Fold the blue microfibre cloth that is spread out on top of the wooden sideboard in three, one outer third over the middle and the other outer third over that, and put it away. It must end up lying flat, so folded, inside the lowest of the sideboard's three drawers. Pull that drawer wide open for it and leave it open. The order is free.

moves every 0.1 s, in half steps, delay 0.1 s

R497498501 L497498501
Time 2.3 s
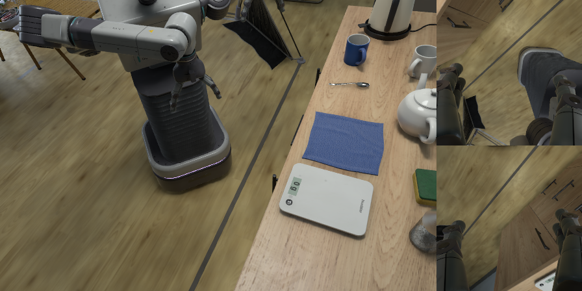C549 R460660439500600500593500536126t500425646i512574647m488574647e366592446 L520639526500600500407500464126t500575645i512426647m488426647e532607617

Le513506489
Le528520484
L498496503e535530479
L498496503t500498500i500502500m500502500e536530477
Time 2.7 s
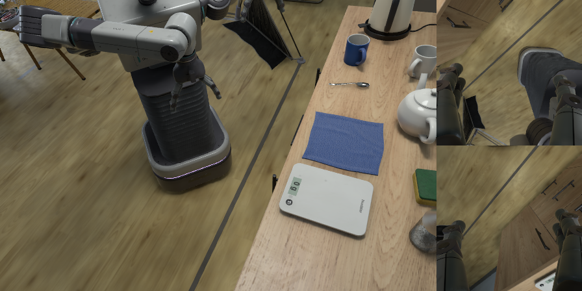C549 R460660439500600500593500536126t500425646i512574647m488574647e366592446 L520639526500600500407500465126t500575645i512426647m488426647e534609615

R487496499 L498508495500504500500t500493500i500507500m500507500e522512482
R470496492 L499524481500510500500t500488500i500512500m500512500e504488489
R445498480 L501550466501518498500t500489500i500511500m500511500e503476483
R422498472 L503572451501526498500t500491500i500511500m500511500e528492463
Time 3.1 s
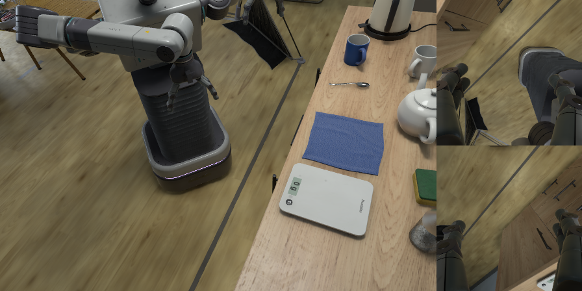C549 R457660438500600500593500536126t500425646i512574647m488574647e364592446 L520643524499600500405499469114t500566646i512435647m488435647e538611613

R410496468 L505584443500530500500t500493500i500511500m500511500e548514444
R409496467 L508588442497532501500t500495500i500511500m500511500
R409498467 L508586442498532499500t500495500i500511500m500511500
R404496466 L508588442498532499500t500494500i500511500m500511500e564568419
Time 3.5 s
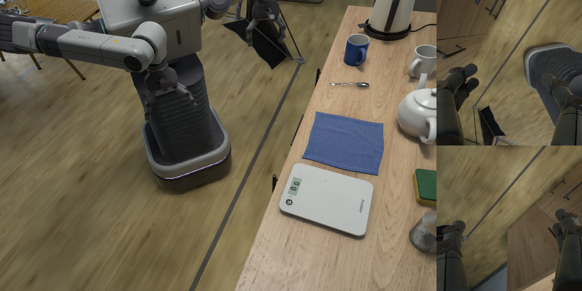C549 R438660430500600500593500536126t500425646i512574647m488574647e347593445 L522661512499600500400499491093t500558646i512448647m488448647e545613604

R411496470e424534496 L507582444498530499500t500492500i500511500m500511500e561596422
R417496471 L506578448498528499500t500491500i500511500m500511500e553626419
R430500477 L505578450498526499500t500491500i500512500m500512500e538652420
R448496482 L507584447498528499500t500491500i500512500m500512500e520648424
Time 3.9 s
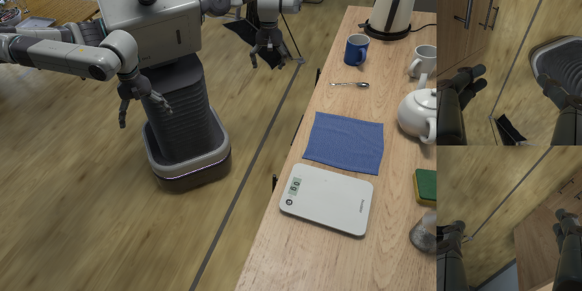C549 R421660424500600500593500536126t500425646i512574647m488574647e330599445 L524679500499600501401499512072t500549646i512460647m488460647e557631588

R468496491 L505588447499528497500t500492500i500512500m500512500e507622431
R486496497 L503590451499526493500t500491500i500512500m500512500
L500596456500522491500t500489500i500506500m500506500
L500594459500516491500t500488500i500506500m500506500
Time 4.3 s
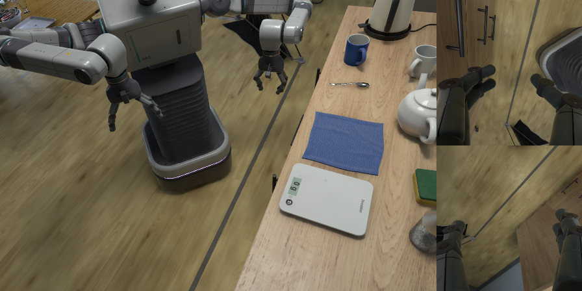C549 R415660422500600500593500536126t500425646i512574647m488574647e324601447 L525699488502600501405501531048t500539646i512474647m488474647e559656575

L497600464501514489500t500488500
R498496503 L496602470501510487500t500497499i500503499m500503499
L491604474499506486500t500489496i500510497m500510497
L490604481500502484500t500495500i500501500m500501500
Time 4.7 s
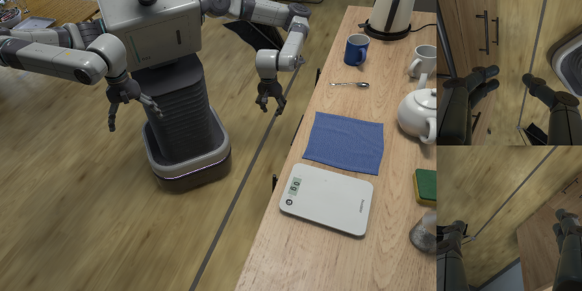C549 R415660422500600500593500536126t500425646i512574647m488574647e324601447 L525720481509600502408508539033t500528646i512478647m488478647e557669567

L489606482501498482500t500491498i500505499m500505499
L489606482501498482500t500502501i500496501m500496501
L489604482501498482500t500501501
L489604482500498484500
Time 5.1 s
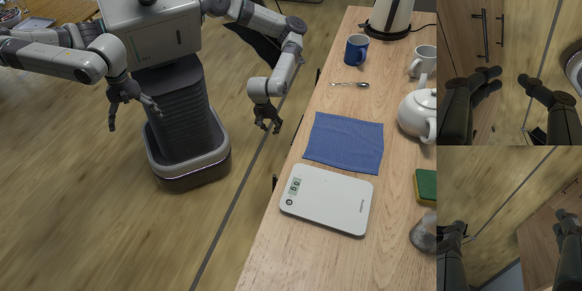C549 R415660422500600500593500536126t500425646i512574647m488574647e324601447 L523743477521598503410518539024t500522644i512481646m488481646e552680561

L488606484501498482500t500500501
L490606485501498482500e457556466
L489604482499498481500e454556467
L488604484500498484500e453550462
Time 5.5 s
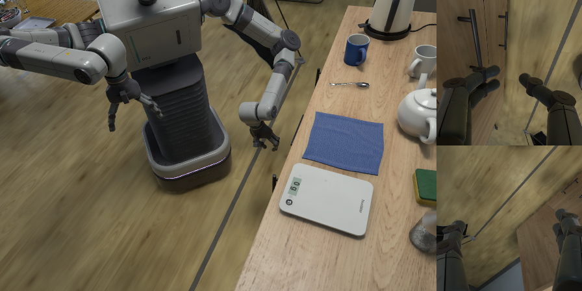C549 R415660422500600500593500536126t500425646i512574647m488574647e324600447 L521766473533594505412529538027t500523646i512479646m488479646e545691554

L488604484500498484500e461532448
L489604482501500482500e466518430
L493588484500500484500e471508430
L494566490499500490500e476504445
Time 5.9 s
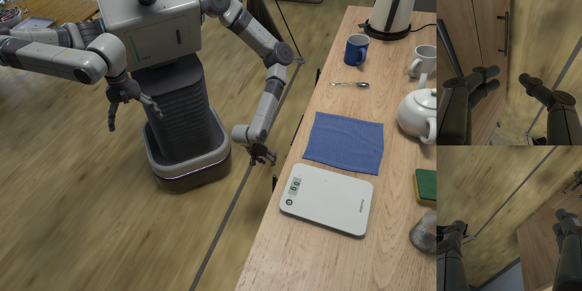C549 R415660422500600500593500536126t500425646i512574647m488574647e324600447 L519788469545589507416539538027t500523646i512479646m488479646e537698543

L498536495498498495500e486500464
L498512499
L499500502500500500500
hold
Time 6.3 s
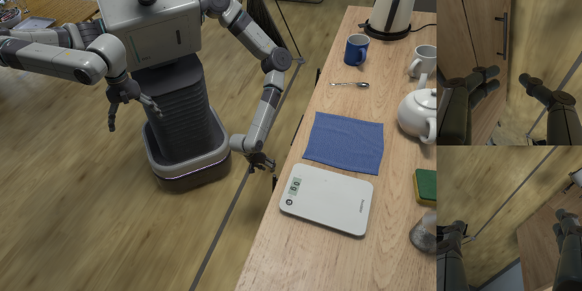C549 R415660421500600500593500536126t500425646i512574647m488574647e324600447 L519796468548587507417542537027t500523646i512479646m488479646e534698536

hold
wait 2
R499496502 L499494502
hold
hold
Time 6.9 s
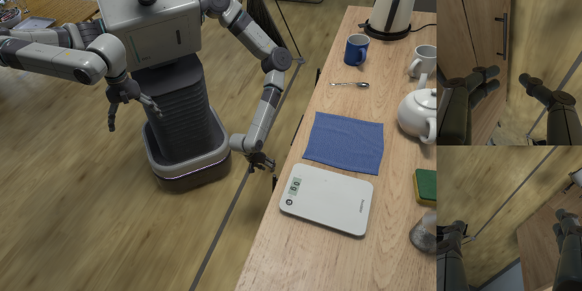C549 R415660421500600500593500536126t500425646i512574647m488574647e324600447 L519795468548588507417542537027t500523646i512479646m488479646e534698536

hold
R499498502 L499500502
R499512502e504544477 L498514503e504506484
R500534500502500501500e502596455 L497534505502500501500e515520474
R502556497e504630445 L499552506e522538469
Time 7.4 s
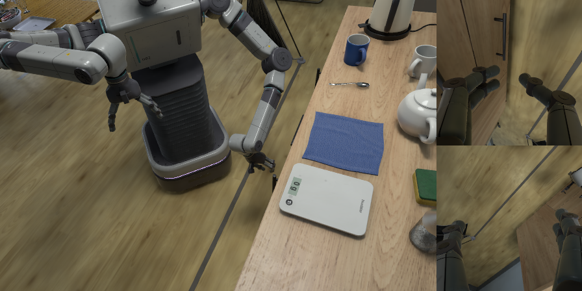C549 R415662422500600500593500536126t500425646i512574647m488574647e323603446 L519798469548588507417542537027t500523646i512479646m488479646e534698535

R502556497e506632448 L499552502e523544472
R499546502e506626453 L502544501500500500500e522544473
R496530507e509616459 L501532498e523540476
R497514510498500499500e516604461 L502516497498500499500e528536479
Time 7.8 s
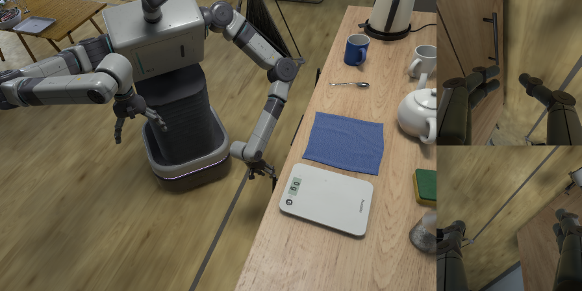C549 R415674421500600501593500536126t500425646i512574647m488574647e324630435 L519809469547588508417541538027t500523646i512479646m488479646e539707530

R498498508e519574471 L501498494e521518484
R500492504e513534485 L502490497498500499500e508504491
hold
hold
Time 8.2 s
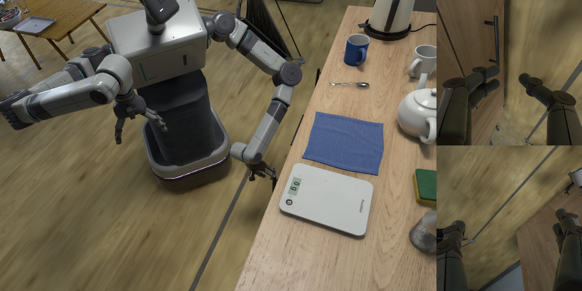C549 R415674421500600500593500535126t500425646i512574647m488574647e326645430 L519809468548588506417543537027t500523646i512479646m488479646e544710527

hold
R500502500500500500500 L510518499499500497500
L521534496496500491500
L537558491493500484500
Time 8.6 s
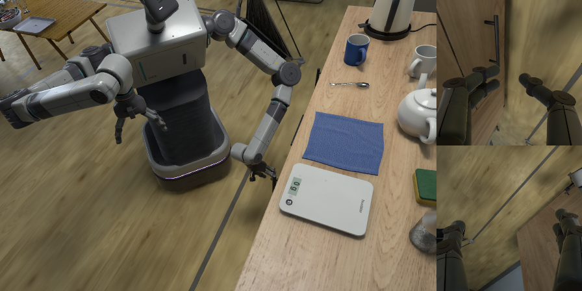C549 R415675422500600500593500536126t500425646i512574647m488574647e326645430 L521812468549587506418544537027t500523646i512479646m488479646e543711527

L551574487490500481500e464518461
L558588487491500479500e456514440
L557582484490500478500e446514433
L544564491492500482500e448516445
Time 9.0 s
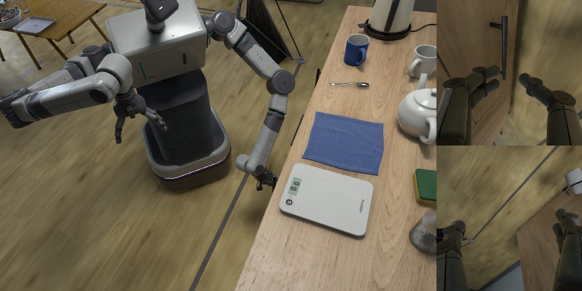C549 R415675422500600500593500536126t500425646i512574647m488574647e326645430 L531828465561579502425557534027t500523646i512479646m488479646e537714520

R499496502 L533540491494500487500e457512462
L515516497e476508482
L504504500
hold
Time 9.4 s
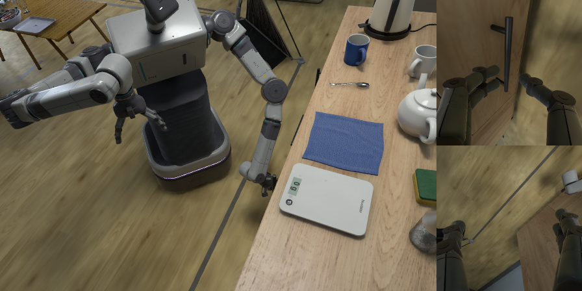C549 R415674422500600500593500536126t500425646i512574647m488574647e326645430 L537836463567574499430564532027t500523646i512479646m488479646e529716512

hold
L508506502
L518516501e482506487
L527530501e471508479
L535536499e462510474
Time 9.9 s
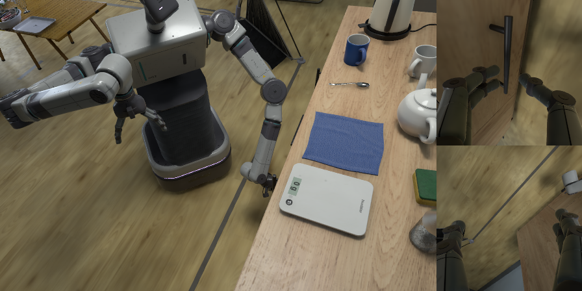C549 R415675422500600500593500536126t500425646i512574647m488574647e326645430 L539839464567574499430564532027t500523646i512479646m488479646e528717511

L534534501e460514477
L526524499e463514484
L518516501e470514492
L512510502
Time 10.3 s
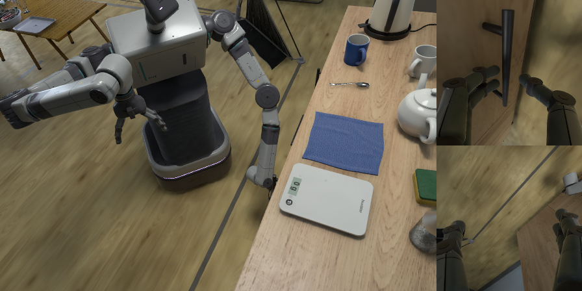C549 R415675422500600500593500536126t500425646i512574647m488574647e326645430 L546846463567574499430564532027t500523646i512479646m488479646e521719506

hold
hold
hold
hold
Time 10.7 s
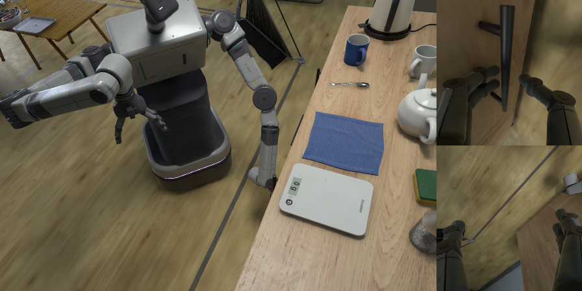C549 R415675422500600500593500536126t500425646i512574647m488574647e326645430 L547848463567574499430564532027t500523646i512479646m488479646e519720506

Lt500495500i500504500m500504500
hold
Lt500495500
Lt500495500i500504500m500504500
Lt500495500i500504500m500504500
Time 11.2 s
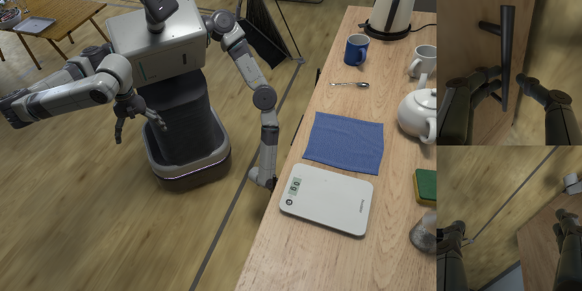C549 R415675422500600500593500536126t500425646i512574647m488574647e326645430 L547848463567574499430564532019t500518646i512482646m488482646e519720506

Lt500495500i500504500m500504500
Lt500495500i500504500m500499500
Lt500495500i500504500
Lt500495500i500504500
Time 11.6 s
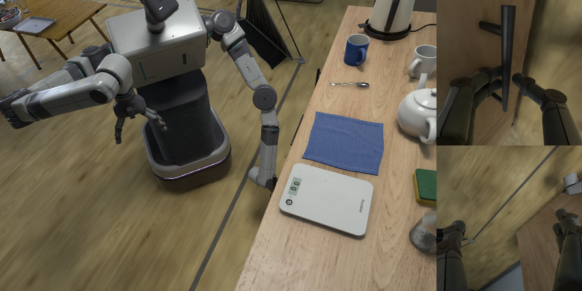C549 R415675422500600500593500536126t500425646i512574647m488574647e326645430 L547848463567574499430564532010t500512646i512487646m488483647e519720506

Lt500495500i500505500
Lt500498499i500501499m500502499
Lt500491495i500507497m500509497
Lt500487492i500511495m500513496
L499496502t500486492i500512495m500512496
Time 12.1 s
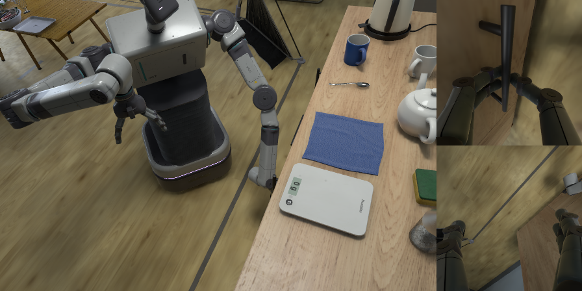C549 R415675422500600500593500536126t500425646i512574647m488574647e326645430 L548848463567574499430564532004t500507645i512489646m488483646e519720506

Lt500485491i500512494m500513495
Lt500483490i500513494m500514494
Lt500481489i500514493m500516493
Lt500479487i500516492m500518492
hold
L494492503m500519492
L488492505i500515493
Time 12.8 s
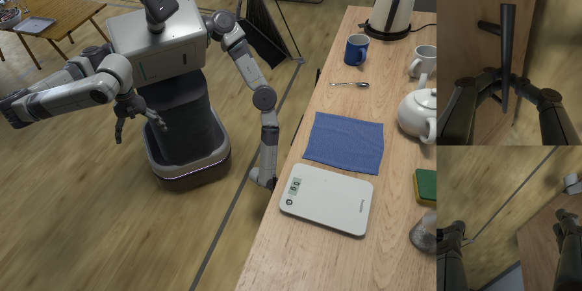C549 R415675422500600500593500536126t500425646i512574647m488574647e326645430 L548848463567574499430564532000t500504643i512493645m488486645e519720506

L479494509
R499498502 L466494515
L447494525501500503500
L426494534502500508500
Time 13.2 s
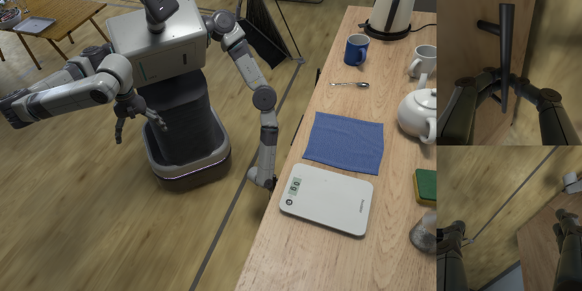C549 R415675422500600500593500536126t500425646i512574647m488574647e326645430 L545848464567574499430564532000t500504643i512492645m488486646e519720506

L414492538505500512500
L410492541506500513500t500482489i500517492m500521491
L410490541506500513500
L410490541506500513500
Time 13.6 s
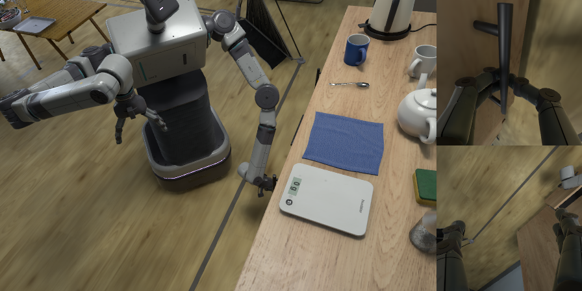C549 R415675422500600500593500536126t500425646i512574647m488574647e326645430 L530849471561579501425557534000t500502642i512493645m488486646e522719508

L411490539506498513500
L410492541506498513500
L407492542506500513500
L407490542506500513500
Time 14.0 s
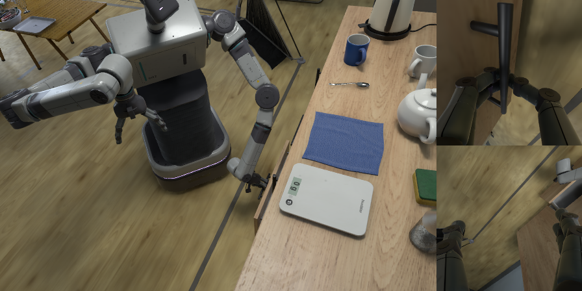C549 R415675422500600500593500536126t500425646i512574647m488574647e326645430 L513849479554584505420549536000t500502642i512493645m488487646e522720509

L410490541506500513500t500483490m500521490
L410490541506500515500
L408490540506498515500
L407490542506498513500m500522489
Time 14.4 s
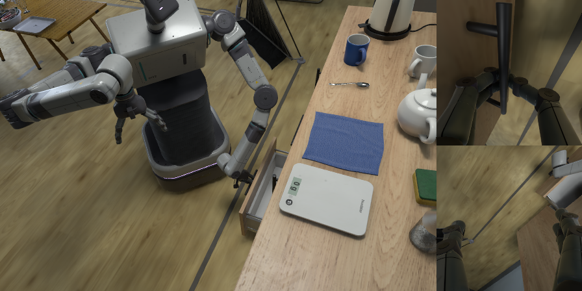C549 R415675422500600500593500536126t500425646i512574647m488574647e326645430 L497849486546589508416540538000t500501642i512494645m488487646e521721509

L407490542506500513500
L410490541506500513500
L420490535505500512500i500517492m500523489
L429490531503500511500
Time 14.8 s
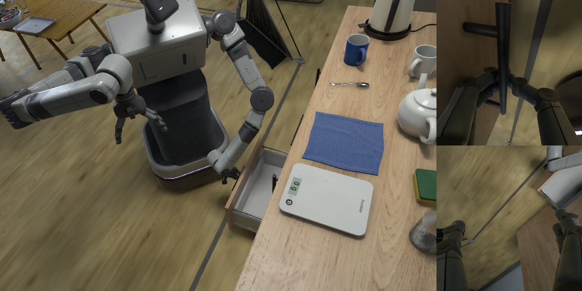C549 R415675422500600500593500536126t500425646i512574647m488574647e326645430 L481849493538592512413531539000t500500642i512494645m488487646e517724510

L442490525502500508500
L461490517
L475490511501498503500
hold
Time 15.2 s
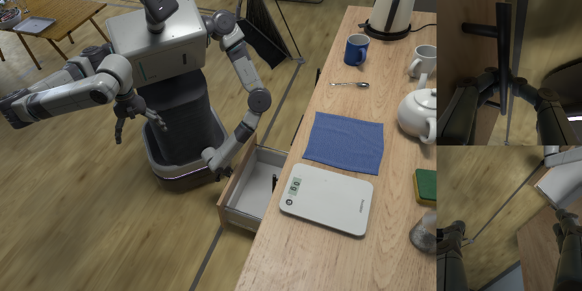C549 R415675422500600500593500536126t500425646i512574647m488574647e326645430 L472849497534593513412527540000t500500642i512495645m488488646e514726511

hold
L488490505502500501500t500485491i500517491m500522488
hold
hold
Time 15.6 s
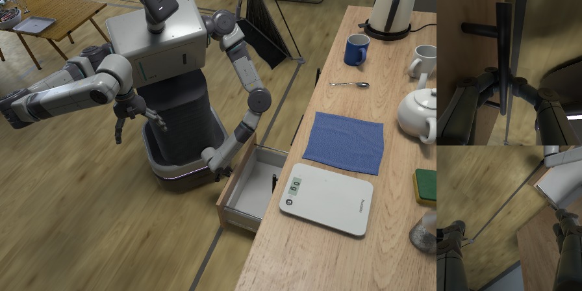C549 R415675422500600500593500536126t500425646i512574647m488574647e326645430 L472849497534593514412526540000t500500642i512495645m488488646e514726511

L494496503t500492496i500509496m500512495
L499500502t500500499i500500501m500500501
L501500503t500501500i500499500m500498501
Lt500502500i500498500m500497501
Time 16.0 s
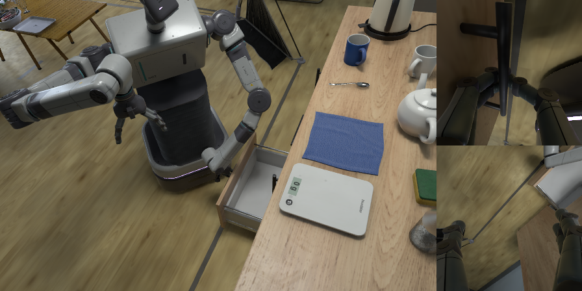C549 R415675422500600500593500536126t500425646i512574647m488574647e326645430 L472850497533593514412525540000t500501642i512494646m488489646e514726511

Lt500502500i500498499m500497500
L500496500t500503500i500497500m500497500
R501496503 Lt500513502i500491501m500491500
Lt500515502i500490501m500492500
Lt500514502i500491501m500495500
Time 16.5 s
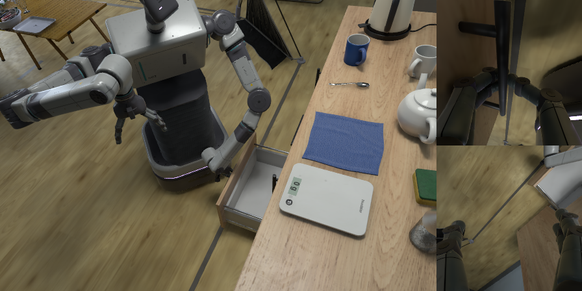C549 R415675422500600500593500536126t500425646i512574647m488574647e326645430 L472850498533593514412525540001t500505643i512490645m488484646e514726511

hold
R500486504e505502498 L502488497t500504501e496490500
R499470506498500499500e508492502 L504474493498500499500i500497501e492472502
R499452506e508476509 L505458491e484450507
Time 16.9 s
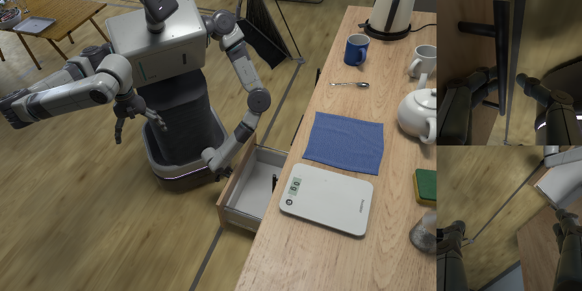C549 R415674422500600500593500536126t500425646i512574647m488574647e326645430 L472849498533593514412526540020t500519645i512483646m488480646e514726511

R499444506497500501500e508464514 L508446493498500499500i500496501m500498501e483440513
R500438504497500501500e510458515 L508438493e488434514
R501448503e507458516 L509446496i500495500e485438514
R502454501e505458516 L508454498e481442517
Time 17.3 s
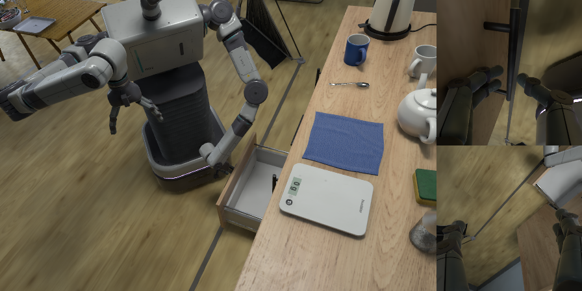C549 R414663423500600499593500536126t500425646i512574647m488574647e327638433 L472839496534593513412527540020t500520645i512484647m488481647e511714513

R502460501e505460516 L510460499i500494500m500497500e478448518
R502456501e505458516 L510458499i500493501e481446517
R501458503e505458516 L510458499i500492501e481446517
R501462503e505460516 L509460500m500499500e481450517
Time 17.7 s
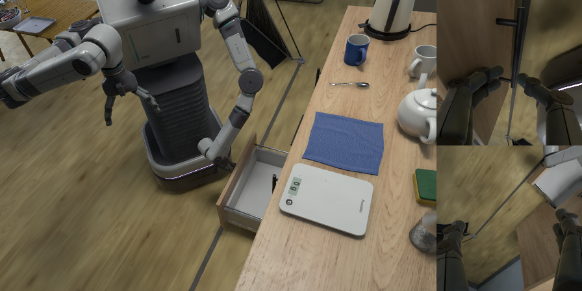C549 R414653422500600498593500536126t500425646i512574647m488574647e327628436 L472829496534593513412527540021t500520645i512484646m488479647e506703516

R502460501e506460515 L506458501i500493501m500501500e481450517
R502462501500500500500e506462515 L505460503i500493501e478452518
R502462501e507464516 L504462505i500493501m500502500e476452518
R503464499502500501500e507464516 L502464505e470454520
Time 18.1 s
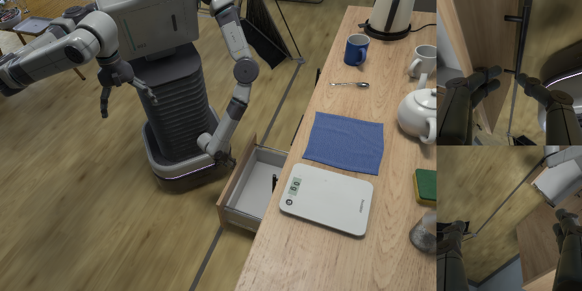C549 R414646422500600499593500536126t500425646i512574647m488574647e328619440 L472821496534593513412527540022t500520645i512481646m488480647e502692519

R503474499e507468516 L498474508501500503500i500499500m500501500e460460521
Re506482510 L498484508i500504500e463474516
R500498500 L498496508502500501500i500505499
hold
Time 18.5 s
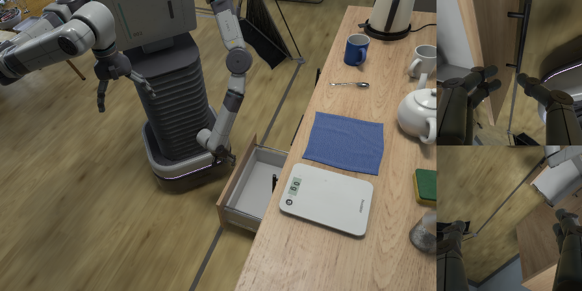C549 R415640422500600500593500536126t500425646i512574647m488574647e329613443 L473816497534593513412526540024t500520645i512477647m488481647e495683523

R500496500500500500500
Li500501500
hold
L502486501t500506500i500495500m500495500
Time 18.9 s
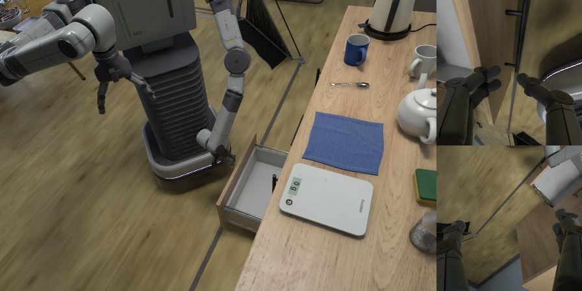C549 R415641421500600500593500536126t500425646i512574647m488574647e329613443 L472816497533593514412525540022t500520645i512480646m488481647e494684523

L502472501m500494500
R502496501 L507452495500498500500i500495500
L526430487499494502500
L544416475498492503500t500501500
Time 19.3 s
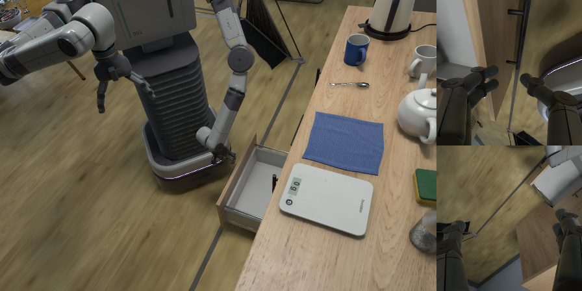C549 R414641422500600500593500536126t500425646i512574647m488574647e328613443 L473811497533593514412526539032t500525645i512476646m488476647e499681522

L562414468498488503500
L566418464501486503500
L570420462501486503500
L567420462500486504500
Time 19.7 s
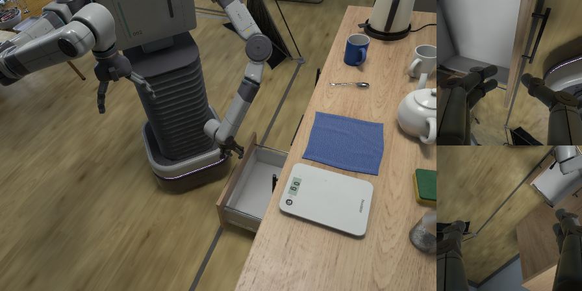C549 R415641421500600500593500536126t500425646i512574647m488574647e329613443 L484794491530594515408524532034t500526645i512475646m488475647e517670521

L566418464498484503500
L563414467498482503500
L556408470498482503500
L551404471497480505500
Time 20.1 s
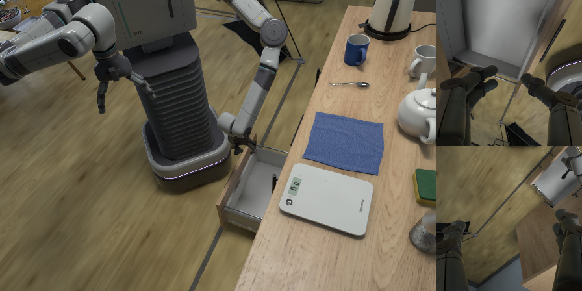C549 R415641421500600500593500536126t500425646i512574647m488574647e329613443 L498778483525595517405522521034t500526645i512475646m488475647e531658524

L545402473497478505500
L542400475497478505500
L538394478495476504500
L534392480495474504500
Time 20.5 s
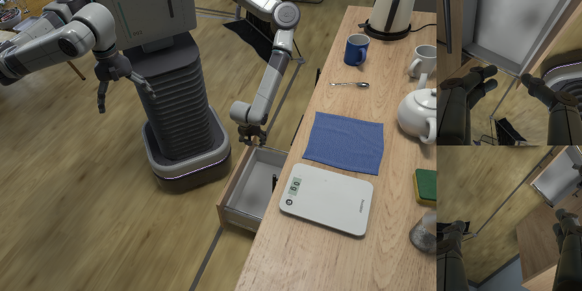C549 R415641421500600500593500536126t500425646i512574647m488574647e329613443 L508758477519596518402518506034t500526645i512475646m488475647e541647530

L527394485497474505500
L524390486497474505500
L522390485494474506500
L522388485494472506500
